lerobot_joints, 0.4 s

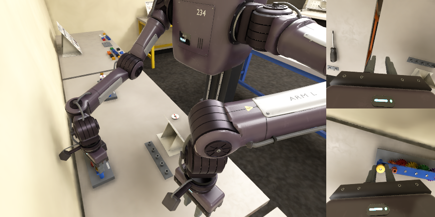R joints 45 -5 -29 40 -64 -71 78, 565 -19 85, 1 -1 -100, 17 -99 1, 24. L joints 87 69 -102 106 -76 -5 126, 430 344 211, 0 0 -100, 0 -100 0, 28. Torso joints 875. Base. Camera 630 475 699, -49 -63 -60, -79 61 0
{"right_j1.pos": 45.0, "right_j2.pos": -4.7, "right_j3.pos": -29.3, "right_j4.pos": 39.6, "right_j5.pos": -63.8, "right_j6.pos": -71.4, "right_j7.pos": 77.5, "right_grip.pos": 22, "left_j1.pos": 87.2, "left_j2.pos": 69.2, "left_j3.pos": -101.9, "left_j4.pos": 105.6, "left_j5.pos": -76.0, "left_j6.pos": -5.1, "left_j7.pos": 125.8, "left_grip.pos": 25, "t1.pos": 875.3, "forward.pos": 0.0, "left.pos": 0.0, "turn_left.pos": 0.0}

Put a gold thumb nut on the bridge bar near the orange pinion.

{"right_j1.pos": 39.1, "right_j2.pos": -6.5, "right_j3.pos": -21.1, "right_j4.pos": 45.8, "right_j5.pos": -53.4, "right_j6.pos": -80.1, "right_j7.pos": 100.1, "right_grip.pos": 18, "left_j1.pos": 87.2, "left_j2.pos": 69.2, "left_j3.pos": -101.9, "left_j4.pos": 105.7, "left_j5.pos": -76.0, "left_j6.pos": -5.1, "left_j7.pos": 125.8, "left_grip.pos": 25, "t1.pos": 875.4, "forward.pos": 0.0, "left.pos": 0.0, "turn_left.pos": 0.0}
